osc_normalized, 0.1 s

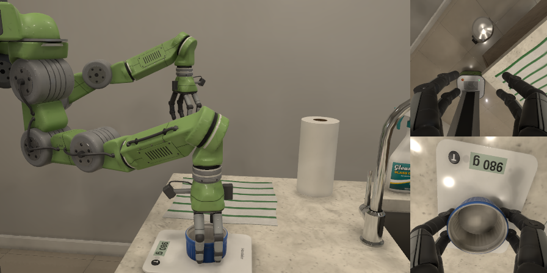R 272 -625 38, 1 0 -100, 57 82 0, 76, tips 19 -47 147, 18 45 147, -18 43 147, -18 -46 147. L 575 -112 194, 0 0 -100, 0 -100 0, 78, tips 18 50 147, 18 -43 147, -18 -43 147, -18 43 147. Camera -165 -1172 456, 60 76 -25, 79 -62 0

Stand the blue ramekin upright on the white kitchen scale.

[0.001, -0.003, -0.003, 0.000, 0.000, 0.000, -0.24, 0.000, -0.012, -0.001, 0.000, 0.014, 0.000, 0.000, 0.013, 0.000, 0.000, -0.013, 0.000, 0.000, 0.000, 0.000, 0.000, 0.000, 0.000, 0.04, 0.000, -0.018, 0.000, 0.000, 0.008, 0.000, 0.000, 0.008, 0.000, 0.000, -0.008, 0.000]
